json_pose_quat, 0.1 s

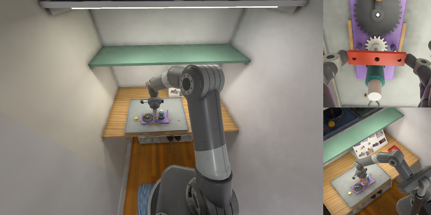R 547 318 91, 0 0 -100, 97 22 0, 97, tips 0 -61 176, 30 95 177, 0 59 178, -30 94 177. Base. Camera 17 171 786, 65 12 -75, 18 -98 0
{"arm": {"position": [0.547, 0.318, 0.091], "rotation": [0.001, 0.623, 0.782, 0.000], "gripper": 0.097, "thumb": [0.000, -0.061, 0.176], "index": [0.030, 0.095, 0.177], "middle": [0.000, 0.059, 0.178], "ring": [-0.030, 0.094, 0.177]}, "base": [0.000, 0.000, 0.000]}

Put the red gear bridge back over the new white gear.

{"arm": {"position": [0.547, 0.317, 0.087], "gripper": 0.082, "thumb": [0.000, -0.050, 0.176], "index": [0.030, 0.095, 0.176], "middle": [0.000, 0.042, 0.178]}}
